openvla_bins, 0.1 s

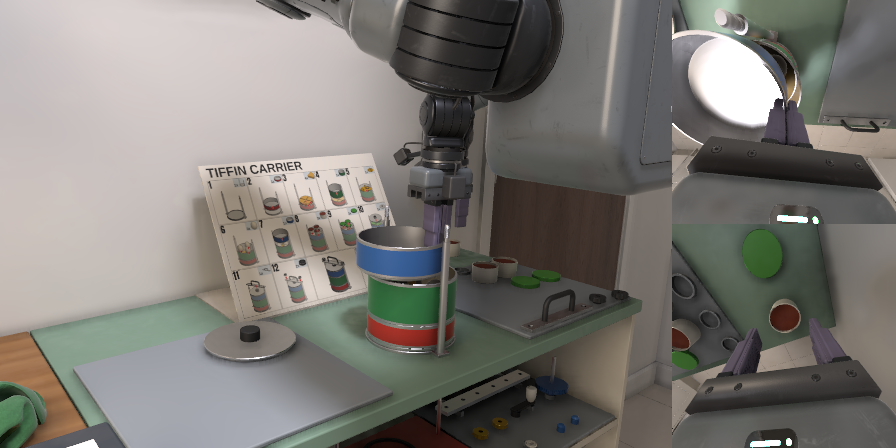R 287 -13 1482, -1 97 23, -43 -21 88, 68. L 167 27 999, -4 98 21, 88 -7 48, 6. Base. Camera 414, 1 -97 -23

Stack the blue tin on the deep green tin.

128 128 128 128 128 128 183 131 127 130 128 128 128 1 128 128 128
